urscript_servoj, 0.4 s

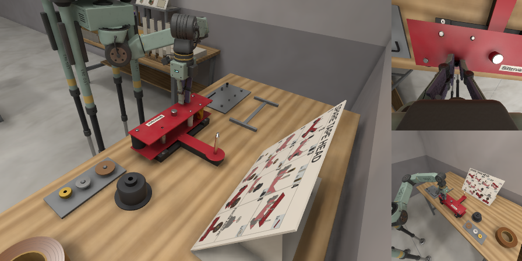R joints -64 103 70 115 70 103 107, 633 31 112, 0 1 -100, 30 -95 -1, 10. Torso joints 581. Base. Camera 1178 -444 522, -56 56 -61, 68 73 5
servoj([-1.1160, 1.7903, 1.2208, 2.0075, 1.2175, 1.7917, 1.8707])
rq_move(233)
set_torso([0.581])
set_base([0.000, 0.000, 0.0000])

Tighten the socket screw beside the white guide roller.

servoj([-1.0915, 1.7253, 1.1804, 2.0112, 1.2585, 1.8564, 2.3529])
rq_move(255)
